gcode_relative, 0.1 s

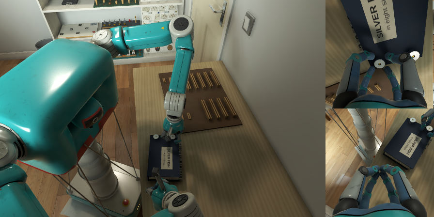R 421 -138 876, -52 38 -76, 85 24 -46, 5, tips 0 -9 124, 9 0 123, 0 9 124, -9 0 123. L 399 120 818, -1 -1 -100, -67 -74 1, 36, tips 0 24 123, 24 0 123, 0 -25 123, -24 0 123. Base. Camera 526 -369 1549, -22 64 -74, 94 33 0

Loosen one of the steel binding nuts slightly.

T1 G91 G1 X0.0 Y0.0 Z0.0 A0.0 B0.0 C0.0 S4.5
T2 G91 G1 X-0.2 Y-0.4 Z1.6 A0.0 B0.0 C0.0 S38.0
